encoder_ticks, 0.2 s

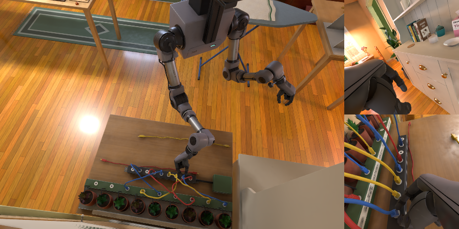R joints 28 -2 78 -32 -91 152, 607 -374 59, 72 -16 -67, -60 -63 -49, 0, tips 6 36 124, 21 56 126, 5 45 62, -12 43 56, -28 40 51. L joints 14 0 125 -21 -90 30, 509 328 178, 29 0 -96, -78 -58 -23, 11, tips 15 -28 125, 22 -65 125, 5 -44 74, -11 -40 66, -27 -38 59. Torso joints 457. Base. Camera 786 -567 1158, -42 24 -87, 43 90 3
2361,2030,2935,1683,1012,3774,0,6,36,124,21,56,126,5,45,62,-12,43,56,-28,40,51,2204,2043,3466,1811,1025,2387,11,15,-28,125,22,-65,125,5,-44,74,-11,-40,66,-27,-38,59,457,0,0,2048

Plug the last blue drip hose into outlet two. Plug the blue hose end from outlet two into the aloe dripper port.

2336,2004,3020,1656,962,3743,9,11,28,124,22,64,125,5,44,67,-12,41,61,-28,39,55,2204,2042,3465,1810,1026,2387,11,15,-29,125,22,-64,125,5,-44,74,-11,-40,65,-27,-38,59,458,0,0,2048
